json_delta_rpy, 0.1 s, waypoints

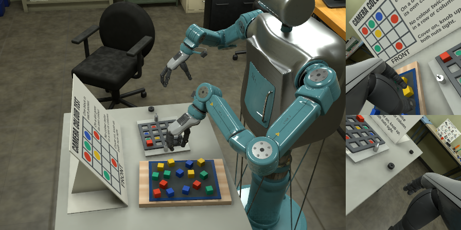R 353 -323 78, -11 0 -99, 99 0 -11, 96, tips 15 -12 123, 21 106 124, 4 106 125. L 489 101 87, 0 0 -100, -98 -20 0, 15, tips 15 -26 124, 15 -68 125, 6 -44 74. Base. Camera 837 1112 1024, -25 -76 -60, -95 30 2

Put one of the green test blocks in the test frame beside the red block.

{"right": {"position": {"x": -0.2, "y": 0.1, "z": -0.1}, "rotation": {"roll": -0.1, "pitch": 0.0, "yaw": 0.0}, "thumb": {"thumb_x": 0.0, "thumb_y": 0.1, "thumb_z": 0.0}, "index": {"index_x": 0.0, "index_y": -0.1, "index_z": 0.0}}, "left": {"position": {"x": -51.0, "y": 78.1, "z": -0.5}, "rotation": {"roll": 0.2, "pitch": 0.4, "yaw": 11.5}, "grip": 0.15, "thumb": {"thumb_x": 0.3, "thumb_y": 0.1, "thumb_z": 0.1}, "index": {"index_x": -0.2, "index_y": 0.3, "index_z": 0.0}, "middle": {"middle_x": -0.1, "middle_y": -0.2, "middle_z": 0.3}}, "base": {"forward": 0.1, "left": -0.6, "turn_left": 0.0}}
